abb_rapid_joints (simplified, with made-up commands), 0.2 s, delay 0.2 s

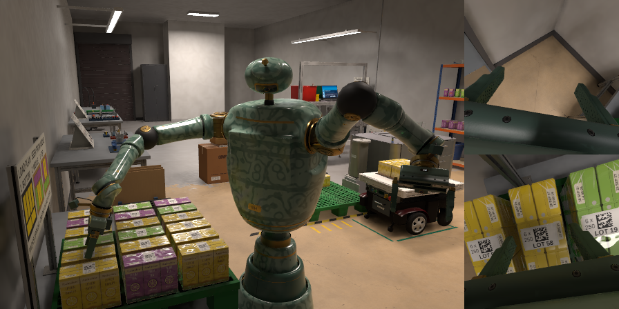R joints 93 32 -116 64 -118 63 52, 645 -314 287, 30 -16 -94, -48 -88 -1, 85. L joints 129 26 88 135 55 131 -18, 220 559 514, 74 16 -66, 21 -98 0, 110. Torso joints 323. Base. Camera 1139 721 838, -75 -63 -22, -64 76 0
T_ROB_R: MoveAbsJ [93.4,32.2,-116.2,63.7,-117.6,63.1,52.2], v10, fine, tool0;
T_ROB_R: g_MoveTo 84.9;
T_ROB_L: MoveAbsJ [129.1,26.2,88.0,135.0,55.4,131.0,-17.5], v10, fine, tool0;
T_ROB_L: g_MoveTo 110.0;
Set_torso [322.8];
Set_base [0.0,0.0,0.0];

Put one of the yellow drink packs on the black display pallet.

T_ROB_R: MoveAbsJ [90.0,30.6,-115.9,60.5,-118.5,60.5,53.3], v80, fine, tool0;
Set_base [0.0,0.1,0.0];
